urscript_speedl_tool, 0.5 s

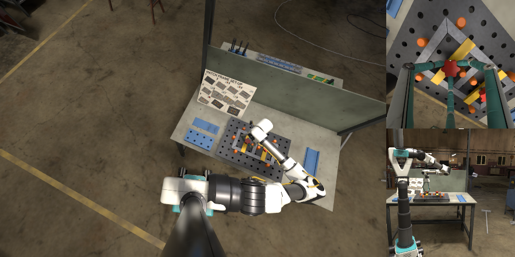R 406 1118 331, 0 100 0, 97 0 -26, 39, tips 0 -26 199, 22 12 199, -22 13 199. Base. Camera 2044, 0 93 36, 100 1 0

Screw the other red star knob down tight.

speedl(in_tool([0.000, 0.000, 0.000, 0.00, 0.00, 0.00]), a=5)
rq_move(179)
set_thumb([0.000, -0.052, 0.010])
set_index([0.062, 0.034, 0.017])
set_middle([-0.062, 0.037, 0.018])
set_base([0.000, 0.000, 0.000])
